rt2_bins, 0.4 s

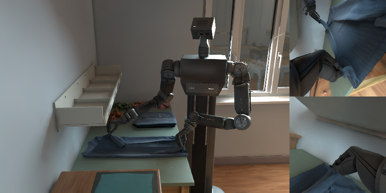R 213 -585 119, 59 -28 -76, 31 -79 53, 0, tips 12 33 105, 18 42 105, 7 43 105, -10 38 102, -23 40 92. L 199 -113 57, 51 13 -85, -22 98 2, 0, tips 13 -28 104, 18 -40 105, 4 -39 106, -11 -38 102, -23 -40 92. Base. Camera 1660 8 867, -92 -22 -31, -23 97 -2

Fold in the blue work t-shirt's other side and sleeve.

0 100 122 97 152 128 136 255 128 128 128 128 128 128 128 128 128 128 128 128 128 128 128 116 125 114 133 110 128 255 128 128 128 128 128 128 128 128 128 128 128 128 128 128 128 128 128 128
